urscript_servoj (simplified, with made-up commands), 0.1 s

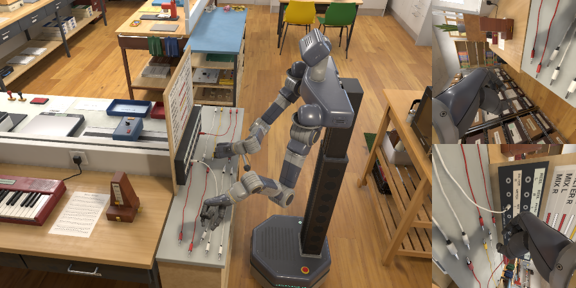R joints -31 43 -48 77 -27 -112 26, 447 64 123, 22 -68 -70, 96 30 1, 13, tips 15 28 124, 15 66 125, 7 44 75, -10 40 66, -22 40 59. L joints 55 29 -4 103 25 -80 -79, 446 563 189, 25 66 -71, -93 36 1, 13, tips 16 -27 124, 16 -66 125, 7 -43 74, -9 -40 66, -22 -39 60. Torso joints 665. Base. Camera 316 1390 1222, 9 -79 -61, -99 -11 -1
right: servoj([-0.5354, 0.7559, -0.8436, 1.3454, -0.4788, -1.9535, 0.4528])
right: rq_move(222)
right: set_thumb([0.015, 0.028, 0.124])
right: set_index([0.015, 0.066, 0.125])
right: set_middle([0.007, 0.044, 0.075])
right: set_ring([-0.010, 0.040, 0.066])
right: set_little([-0.022, 0.040, 0.059])
left: servoj([0.9633, 0.5072, -0.0777, 1.7951, 0.4403, -1.4022, -1.3846])
left: rq_move(222)
left: set_thumb([0.016, -0.027, 0.124])
left: set_index([0.016, -0.066, 0.125])
left: set_middle([0.007, -0.043, 0.074])
left: set_ring([-0.009, -0.040, 0.066])
left: set_little([-0.022, -0.039, 0.060])
set_torso([0.665])
set_base([0.000, 0.000, 0.0000])

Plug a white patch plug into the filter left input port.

right: servoj([-0.6012, 0.7489, -0.8073, 1.2153, -0.5121, -1.9924, 0.6192])
right: rq_move(223)
right: set_index([0.016, 0.067, 0.125])
right: set_little([-0.021, 0.039, 0.059])
left: set_index([0.015, -0.066, 0.125])
left: set_middle([0.007, -0.044, 0.074])
left: set_little([-0.021, -0.039, 0.060])
set_base([0.000, 0.000, -0.0001])
